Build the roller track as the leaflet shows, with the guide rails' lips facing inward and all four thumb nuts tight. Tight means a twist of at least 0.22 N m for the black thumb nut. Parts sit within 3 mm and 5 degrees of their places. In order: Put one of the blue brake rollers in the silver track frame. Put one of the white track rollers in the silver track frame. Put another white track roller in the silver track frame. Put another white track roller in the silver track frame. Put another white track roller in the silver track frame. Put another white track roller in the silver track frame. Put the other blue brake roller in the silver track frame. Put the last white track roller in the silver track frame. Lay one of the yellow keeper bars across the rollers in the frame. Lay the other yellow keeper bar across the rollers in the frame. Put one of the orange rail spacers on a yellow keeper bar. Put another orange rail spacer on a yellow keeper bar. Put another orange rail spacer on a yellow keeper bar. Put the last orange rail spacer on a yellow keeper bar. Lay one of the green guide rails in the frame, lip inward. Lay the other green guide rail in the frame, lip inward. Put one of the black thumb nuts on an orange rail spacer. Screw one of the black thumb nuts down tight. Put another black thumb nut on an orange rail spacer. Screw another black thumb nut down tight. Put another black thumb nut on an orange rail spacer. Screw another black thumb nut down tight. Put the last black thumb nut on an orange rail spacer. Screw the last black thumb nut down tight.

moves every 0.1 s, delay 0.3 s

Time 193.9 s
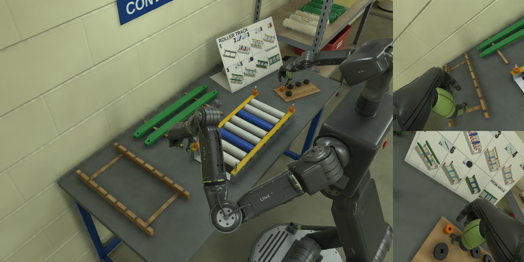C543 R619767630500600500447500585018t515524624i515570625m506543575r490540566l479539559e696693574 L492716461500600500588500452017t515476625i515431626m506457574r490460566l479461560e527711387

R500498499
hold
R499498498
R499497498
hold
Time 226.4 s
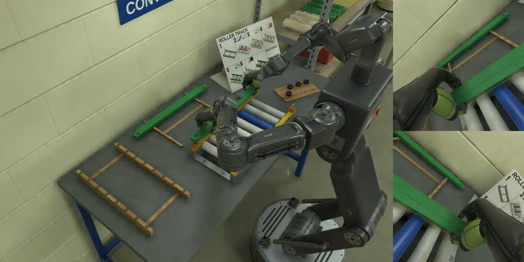C543 R568752587500600500422500563020t515524624i515572625m506545563r490543556l478542551e648690618 L516751521500600501578501437034t515479624i523430626m506430625r490457556l478458551e534690429

L502498500
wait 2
R500502499 L499501500
R499505499 L499504499
R502504498 L502504498
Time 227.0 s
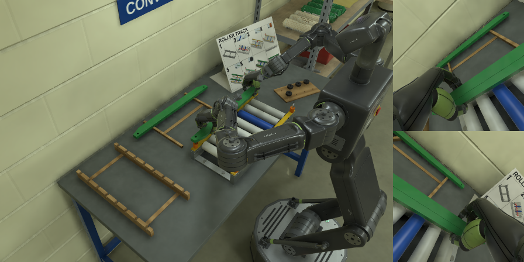C543 R569752587500600500422500563020t515524624i515572625m506545563r490543556l478542551e648690618 L516752521500600501578500437034t515479624i523430626m506430625r490457556l478458551e534690429

R505501497 L505502497
R503500501 L502501500
R500500504 L499500504
R503500502 L503500502
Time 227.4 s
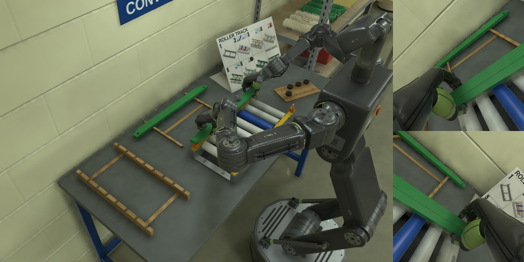C543 R569754587500600500422500563020t515524624i515573625m506545563r490543556l478542551e648692618 L516753521500600501578501437034t515478624i523429626m506429625r490457556l478458551e534690429

R507500499 L507499499
R504500501 L504499501
R500500504 L500499504
R500501502 L500500502
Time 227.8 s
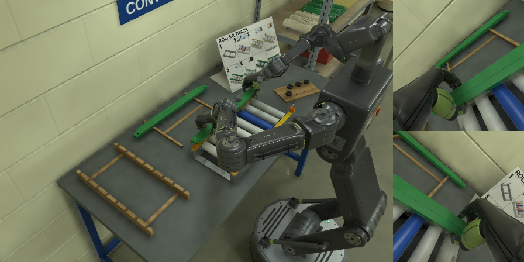C543 R569754587500600500422500563020t515524624i515573625m506545563r490543556l478542551e649692618 L516754521500600501578501437034t515478624i523429626m506429625r490457556l478458551e534691429

R502502499 L502501498
R502502498
hold
hold
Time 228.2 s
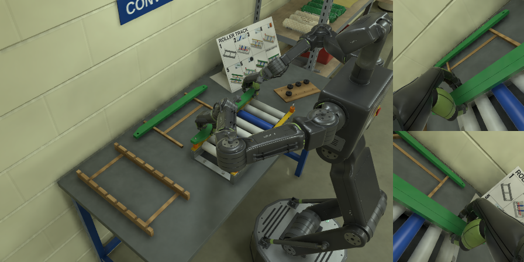C543 R569755587500600500422500563020t515524624i515572625m506545563r490543556l478542551e649692618 L516755521500600501578500437034t515478624i523430625m506429625r490457556l478458551e533691430

hold
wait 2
R501503500 L501503500
R501507500 L501507500
R502505500 L501505500
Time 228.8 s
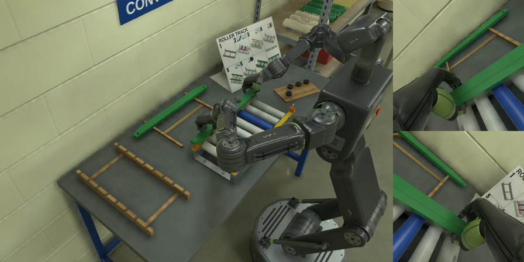C543 R569756587500600500422500563020t515524624i515572625m506545563r490543556l478542551e648693618 L516755521500600501578500437034t515478624i523430625m506429625r490457556l478458551e534691430

hold
hold
R502500500t501524493i504474492 L502499499t502475493i499513497m500511496
Rt500508498i501491498 Lt500491498i500504499m500504499
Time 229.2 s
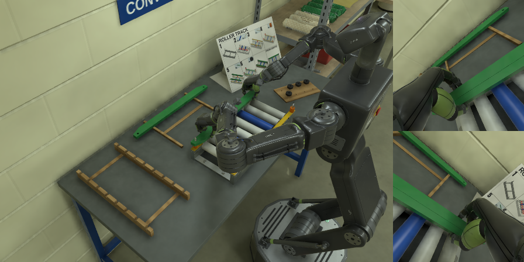C543 R569758587500600500422500563020t515524624i515572625m506545563r490543556l478542551e648694618 L516757521500600501578500437034t515478624i523430625m506429625r490457556l478458551e534692430

Rt500499500i500501500 Lt500501500i500499500m500499500
Rt500497500i500503500 Lt500503500i500497500m500497500
R501499500t500495500i500504500 Lt500505500i499496500m500496500
Rt500488500i500509500m500499505r500500503l501498502 Lt500509500i500491500m500490500r500502504l500502504
Rt500491500i500507500m500498507r500499504l500499503 Lt500506500i500493500m500493500r500501503l500501503
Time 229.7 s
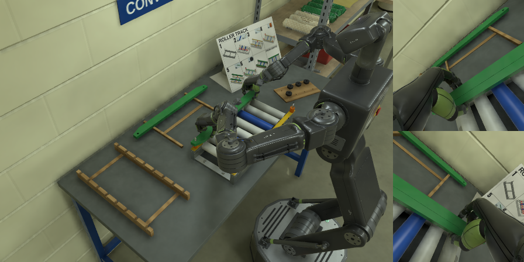C543 R569758587500600500422500563023t515522624i515575625m506545563r490543556l478542551e648694618 L516757521500600501578500437038t515481624i524427626m506427625r490457556l478458551e534692430

Rt500496500i500502500m500498507r500498507l501498506 Lt500503500i500496500r500502507l501502506
R501497500m500500506r500499504l500499503 L501497501l501500503
R501486500i500498500m500500504r500500503l501498503 L501486501t500499500m500501500r500500504l500500503
R499476502m500500503r500500502l501499503 L498475503r500500502l500500502
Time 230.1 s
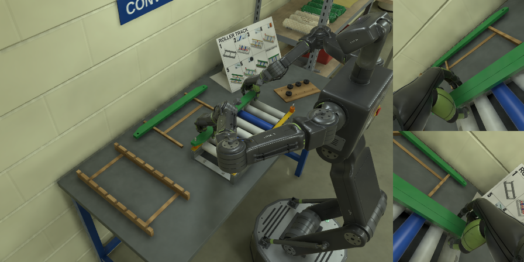C543 R569758587500600500422500563036t515512624i515582625m506544568r490542559l478541553e648694618 L516758521500600501578500437053t515488624i524420626m506419625r490458559l478460554e534692430

R488478511 L486477512r500500502
R475488523r500500502 L472487523e492493524
R463500532500501500500r500500502 L462500533499501500500l500500501e490497536
R457508537 L457508538r500500501e491503542
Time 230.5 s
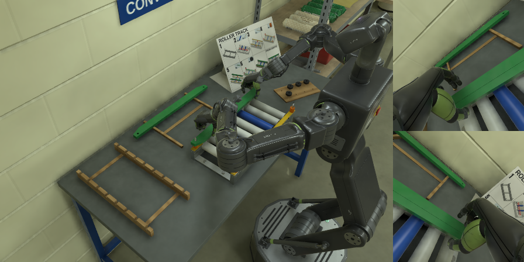C543 R566751589500600500422500563034t515513624i515580625m506543574r490541564l479538559e648690618 L513750523500600501578501437052t515487624i523419626m506420625r490460565l478460558e533690431

R456513537r500499501 L456514538500501500500e493508546
R457515536500501501500 L456516537l501501501e496509548
R461521532 L461522533
R466525529 L465526531
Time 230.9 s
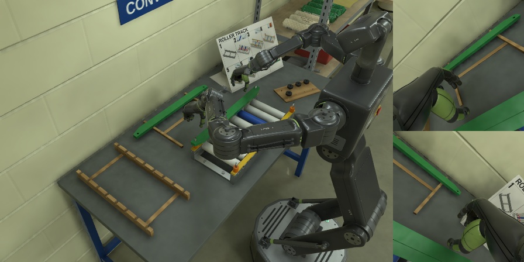C543 R551753602501600500423501563034t515513624i515580625m506543574r490541566l479539559e639691614 L497752536501600500577499436052t515487624i523419626m506420625r490460566l478460559e529690448

R478529519 L477529521
R489528510 L490527510
R497517503 L498517502
L501505499
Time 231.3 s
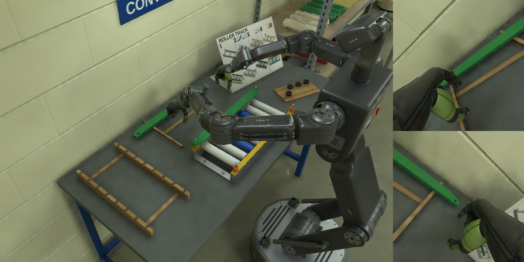C543 R534763615501600499423501564034t515513624i515580625m506543574r490540566l479539559e628698606 L480763550501600500577499436052t515487624i523419626m506420625r490460566l479461560e529697467

R502499499
hold
hold
hold
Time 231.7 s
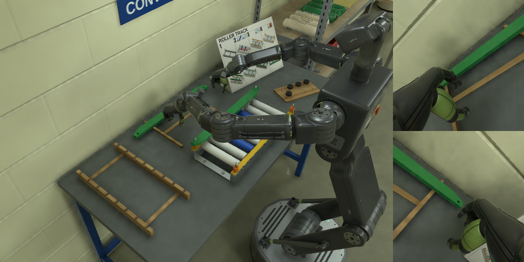C543 R532769616500600500423500564034t515513624i515580625m506543574r490540566l479539559e626701604 L478769551501600500577500436052t515487624i523419626m506420625r490460566l479461560e530700469

B503502500
B512509500
B523518500
B533525500
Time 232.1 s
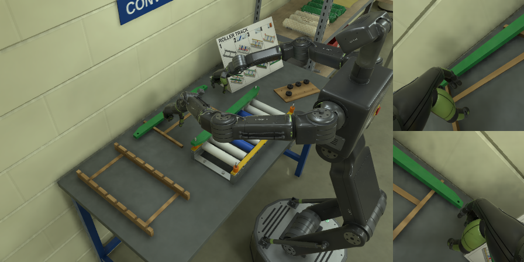C543 R532769616500600500423500564034t515513624i515580625m506543574r490540566l479539559e626701604 L478769551500600500577500436052t515487624i523419626m506420625r490460566l479461560e530700469

B539530501
B541531501
B537529500
B530523500
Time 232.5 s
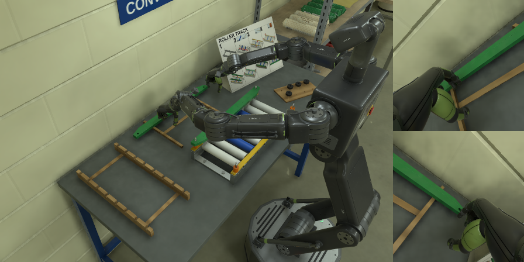C543 R515769617500600500423500564034t515513624i515580625m506543574r490540566l479539559e609701604 L462769552500600500577500436052t515487624i523419626m506420625r490460566l479461560e514700470

B519515500
hold
hold
hold
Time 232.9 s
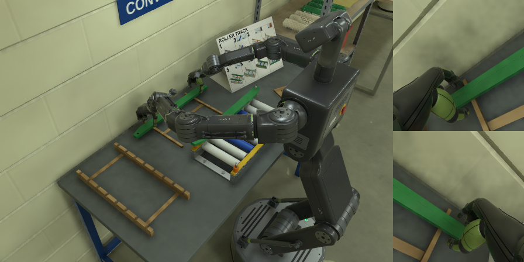C543 R498770617500600500423500564034t515513624i515580625m506543574r490540566l479539559e593700605 L444770552501600500577499436052t515487624i523419626m506420625r490460566l479461560e497700469

hold
hold
hold
hold
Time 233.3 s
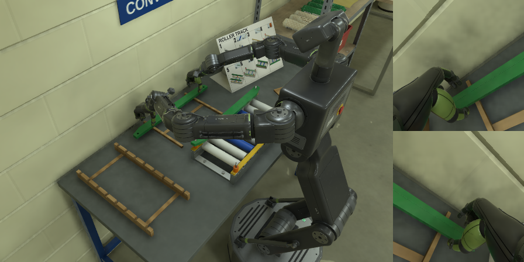C543 R500768617500600500423500564034t515513624i515580625m506543574r490540566l479539559e593701605 L446768552500600500577500436052t515487624i523419626m506420625r490460566l479461560e497700469

hold
hold
hold
R502508500 L501507500
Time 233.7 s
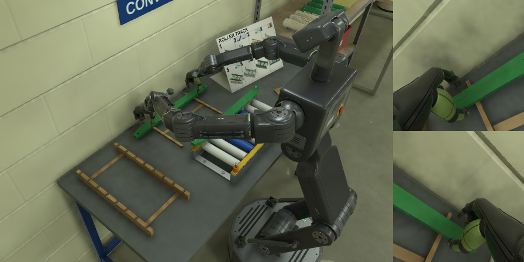C543 R498769617500600500423500564034t515513624i515580625m506543574r490540566l479539559e593701605 L444769552501600500577500436052t515487624i523419626m506420625r490460566l479461560e497700469

R502516500 L500516501
R503519500 L501519500
R502515500 L502515500
R502509500 L502508499
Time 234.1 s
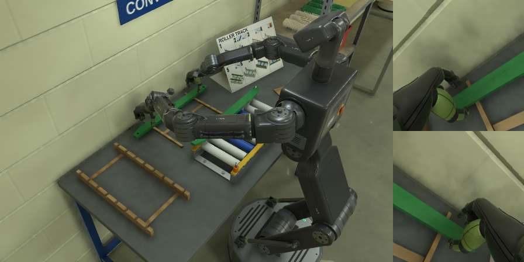C543 R499771617500600500423500564034t515513624i515580625m506543574r490540566l479539559e592703604 L445771552501600500577500436052t515487624i523419626m506420625r490460566l479461560e497702471

R502502499
R502498499
hold
hold
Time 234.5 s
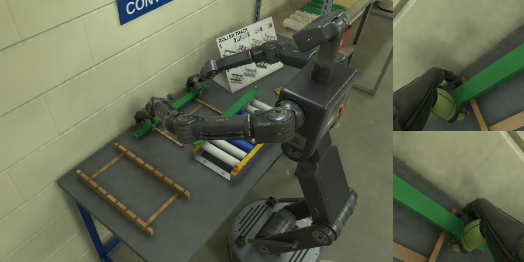C543 R499777617500600500423500564034t515513624i515580625m506543574r490540566l479539559e592705603 L444777552501600500577500436052t515487624i523419626m506420625r490460566l479461560e498704472

hold
Rt500505500i500495500 Lt500495500i500505500m500505500
hold
Rt500505500i500495500 Lt500495500i500505500m500505500
Rt500504500i500495500 Lt500496500i500506500m500505500
Rt500504500i500495500 Lt500496500i500506500m500505500
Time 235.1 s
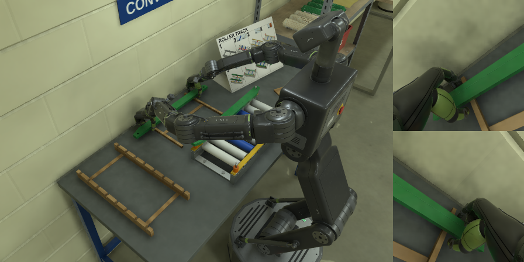C543 R499777617500600500423500564029t515516624i515577626m506543574r490540566l479539559e592705603 L444777552500600500577500436045t515483624i523423626m506424625r490460566l479461560e498704472

Rt500504500i500494500 Lt500496500i500506500m500501500
Rt500504500i500499500 Lt500496499i500503499m500502499
Rt501511498i502488497m500500499r500500499 Lt501483496i499508497m500508497r500500497l500499498
Rt502523494i503476493m500500497r500500497l500501498 Lt502471492i499514496m499514495l501500497
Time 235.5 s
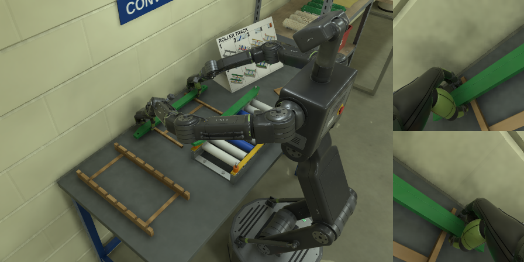C543 R499777617500600500423500564023t515520625i515573626m506543574r490540566l479539559e592705603 L444777552500600500577500436038t515481625i524428626m506428626r490460566l479461560e498704472

Rt503532489i505467488 Lt503468490i498516496m499515495r500500497l501500497
Rm500500497r500500497l501500497 Li498517496m499515495r500500497l501500497
Rt501532489i501467487m500500497r500500497l501500498 Lm500515495r500500497
Rm500500497r500500497l500500498 Lt504468490r500500497l500500498
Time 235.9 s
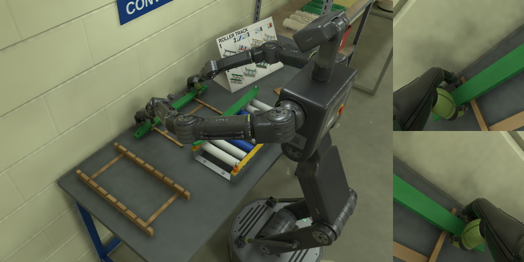C543 R499777617500600500423500564020t517522624i519571626m506543571r490540564l479539557e592705603 L444777552500600500577500436034t515478624i523429625m506429625r490460563l479461557e498705472

Rm500500497r500500497l500500498 Lr500500497l500500498
R502491500t505531489m500500497r500500497l500500498 L501491499
R502478501 L502478499t503468489r500499497l500499498
R502462501t506532489i505468488m500500497r499501498l500501498 L502462499
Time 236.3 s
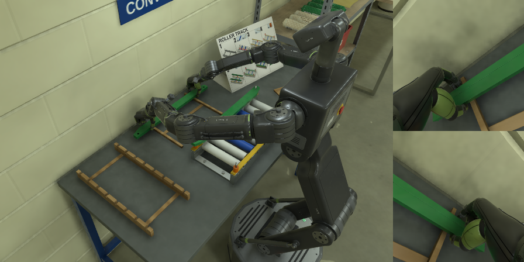C543 R499777616500600500423500564020t513522624i514571625m506543567r491540560l479539554e592705603 L445777552501600500577500436034t515478624i523429625m507429625r490460559l479461554e498705472

R503449500 L503449499e495475493
R509444496 L510444497r499499499l500499499e495472488
R518448490t499532489i495467487m500501499r500501499l500501499 L522447494e496474481
R532458485 L536457490e497480476
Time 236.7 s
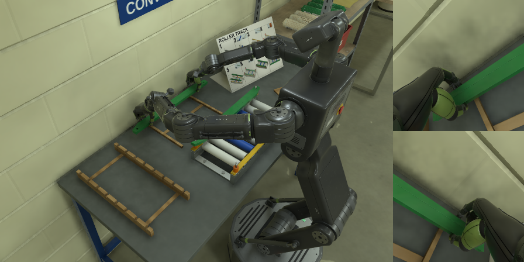C543 R499763618500600500424500565020t520522624i525570626m506543564r490540558l479540552e594697607 L444763551500600500577500436034t515478624i523429625m507429625r490459557l479460552e496697468

R544472483 L548470485r500499499l500499499e498484473
R553485483t508532489i506469489m500501499r500501499l500501499 L554484480
R556492482500499499500 L556492479500499500500
R556496481 L556497479
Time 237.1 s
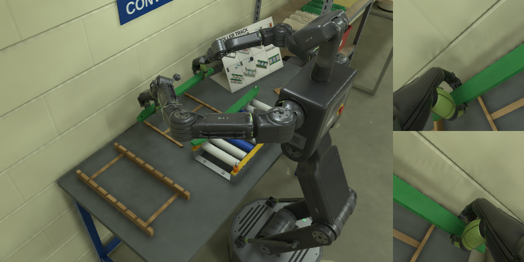C543 R514745611499600500423499564020t513522624i514570625m506544563r490541557l478541551e606688615 L461745546500600501577501436034t515478624i523429625m507429625r490458556l478458551e495688456

R554499479499499500500i500468487r500501499 L557500480
R554500478 L557501480499500499500e502500489
R555500479499499499500 L557501479499499499500e501498492
R548503483 L549504481e501501495
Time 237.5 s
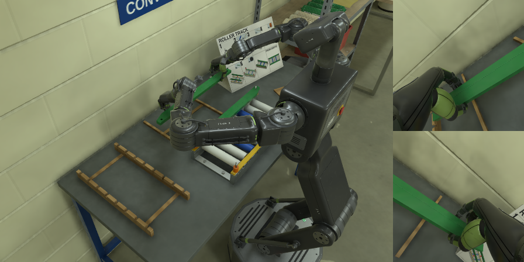C543 R535743605499600501422499563021t517522624i519571626m506545562r490542556l478542551e624686622 L481744539499600501578502437034t515478624i523429625m507429625r490458556l478458551e496688446

R534509488 L535509486e500505498
R519510494 L519510492
R507506498 L507505497
R502501499
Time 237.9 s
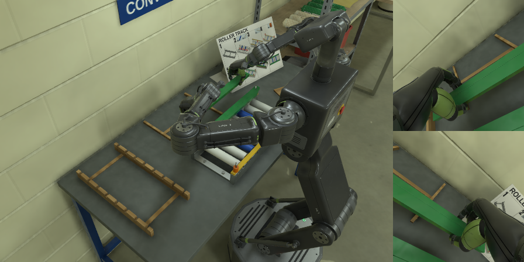C543 R554745598499600500422499562021t515522624i515570625m506545562r490543556l478542551e639687624 L502746532499600501578501438034t515478624i523429625m507429625r490458556l478458551e496688443

hold
R501498499500500500500
hold
hold
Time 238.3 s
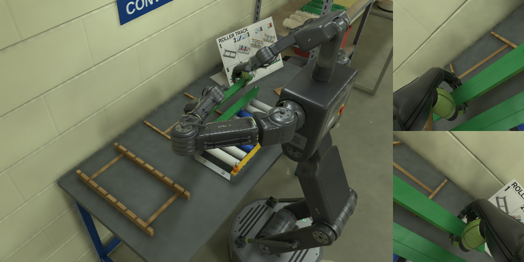C543 R556747597500600500422500562021t515522624i516570625m506545562r490543556l478542551e640687624 L503747531500600500578500438034t515478624i523429625m507429625r490458556l478458551e496689443

hold
hold
L500499498
hold
hold
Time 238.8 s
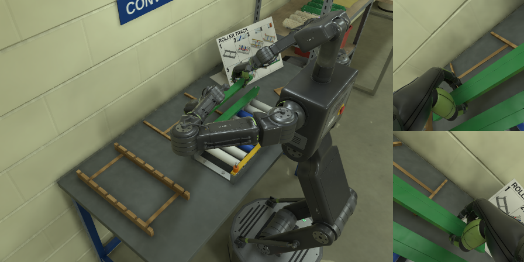C543 R556747597500600500421500562021t515522624i516570625m506545562r490543556l478542551e640687624 L503747531500600500578500438034t515478624i523429625m507429625r490458556l478458551e496689443

R501499500
hold
L500499499
B493500500
B482500500
Rt507533489i504469489 B469500500
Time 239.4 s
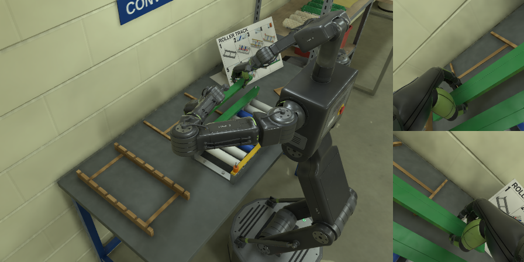C543 R556747597500600499421500562021t515522624i516570625m506545562r490543556l478542551e640687624 L503747531500600500578500438034t515478624i523429625m507429625r490458556l478458551e496689443

B458500500
B448500500
B441500500
B437500500
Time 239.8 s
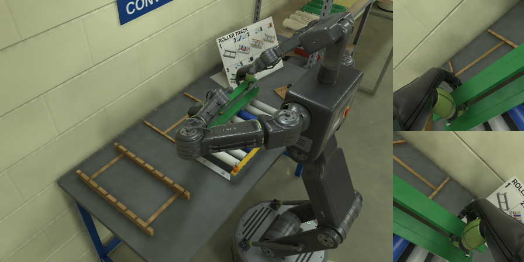C543 R567747588500600499421500561021t515522624i515570625m506545562r490543556l478542551e649687616 L514747522500600500578500438034t515478624i523429625m507429625r490458556l478458551e506689435

L499500500 B436500500
B439500500
B443500500
B451500500
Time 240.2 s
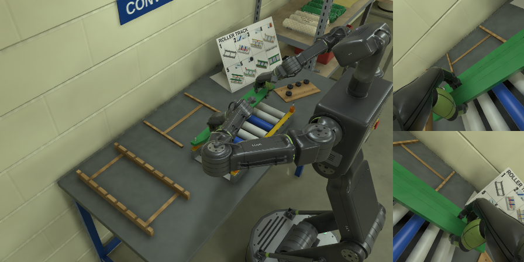C543 R589747571500600500421500561021t516522624i515570625m506545562r490543556l478542551e670687600 L536747504500600501578500438034t515478624i523429625m507429625r490458556l478458551e527689419

B460500500
B470500500
B483500500
hold
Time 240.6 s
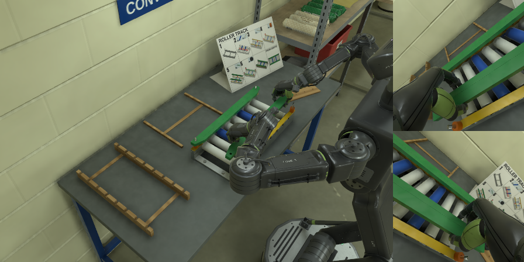C543 R605747558499600500421500562021t516522624i516570625m506545562r490543556l478542551e687687586 L552747492500600501578501438034t515478624i523429625m507429625r490458556l478458551e544689406

hold
hold
hold
hold
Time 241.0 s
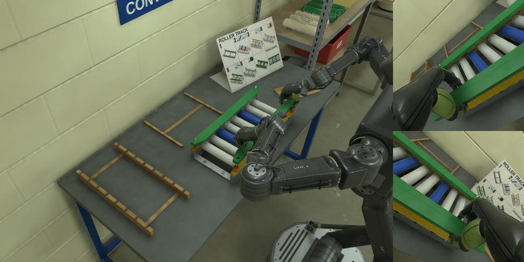C543 R606747557500600500421500562021t516522624i516570625m506545562r490543556l478542551e690687584 L553748491500600500578500438034t515478624i523429625m507429625r490458556l478458551e547689403

hold
hold
hold
hold
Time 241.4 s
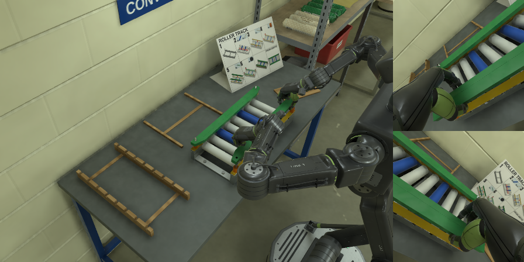C543 R607747557500600500421500562021t516522624i516570625m506545562r490543556l478542551e690687584 L554747490500600501578500438034t515478624i523429625m507429625r490458556l478458551e547689403

R500504500500500500500 L501502499
R501509499499500501500 L502505499499500501500
R502508499 L502506499
R502505499 L501505499
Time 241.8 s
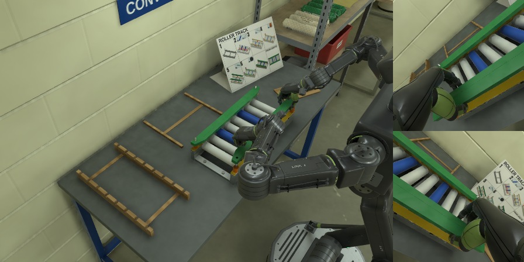C543 R606749557500600499421500561021t516522624i516570625m506545562r490543556l478542551e690688584 L554748490500600500578500438034t515478624i523429625m507429625r490458556l478458551e547689403

R501505499 L501504499
R500505499 L501505499
hold
hold
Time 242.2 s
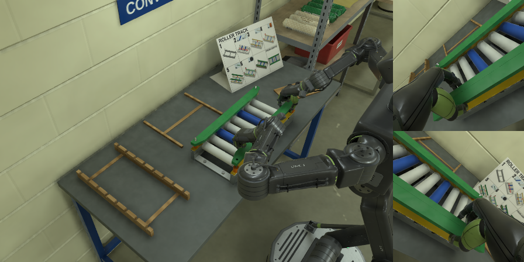C543 R607751557499600499421500561021t516522624i516570625m506545562r490543556l478542551e691690584 L554751490499600499578500438034t515478624i523429625m507429625r490458556l478458551e547691404

hold
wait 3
L501498500
hold
hold
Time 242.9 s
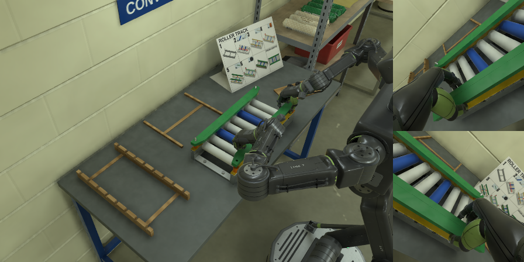C543 R606752557499600499421500561021t516522624i516570625m506545562r490543556l478542551e691690584 L554752491499600499578500438034t515478624i523429625m507429625r490458556l478458551e547691404

R499501499500501500500 L499501499
R497503498 L497504499
R500504497 L500504497
R504502497 L504502497
R502501500 L501501500
R499501503 L498499504
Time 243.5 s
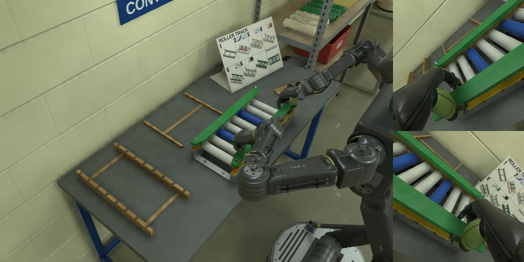C543 R606754557499600499421500562021t515522624i515570625m506545562r490543556l478542551e690691583 L554753490499600500578500438034t515478624i523429625m507429625r490458556l478458551e547692403

R502501502 L502499502
R506500499 L506499499
R503499501 L503500501
R499499504 L499500503
